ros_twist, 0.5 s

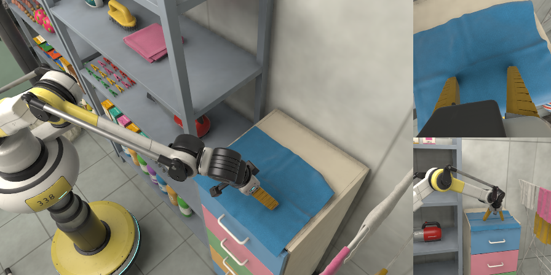R 690 494 1027, 7 45 -89, 99 -14 0, 111. Camera 1016 84 1927, -51 37 -78, 67 74 -8

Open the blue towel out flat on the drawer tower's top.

twist: {linear: {x: -0.017, y: -0.028, z: 0.000}, angular: {x: -0.04, y: 0.01, z: 0.01}}
gripper: {position: 0.111}
